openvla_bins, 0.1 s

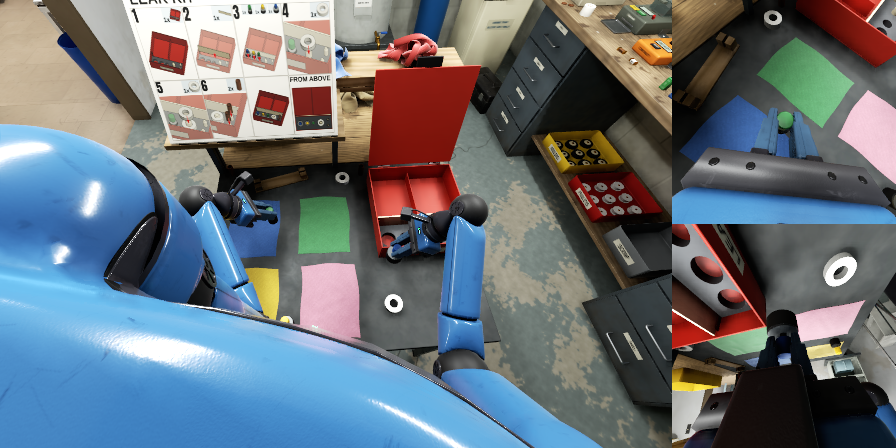R 167 69 751, -50 43 75, -2 87 -50, 21. L -199 -35 821, 53 7 85, 56 72 -41, 20. Base. Head 26 60. Camera 825, 0 -50 -87

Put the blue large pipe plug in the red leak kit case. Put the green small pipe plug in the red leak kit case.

130 127 128 128 128 128 1 138 129 124 128 130 131 1 128 128 128 128 128
